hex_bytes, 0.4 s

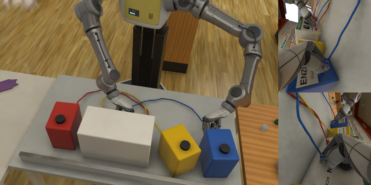R -28 1020 715, -11 76 -64, 99 0 -17, 6, tips 15 31 134, 19 58 136, 7 48 67, -11 47 60. L 384 1017 670, 1 80 -59, 100 0 1, 4, tips 16 -36 135, 17 -64 136, 7 -49 67, -11 -47 60. Base. Camera 1076, 3 74 68, 100 -5 0

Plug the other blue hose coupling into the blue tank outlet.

800800800800800800FFB8008008008008008008008008008008008007DF804831800800800FFF80C7B67D98188517CE800800800800800800800800800
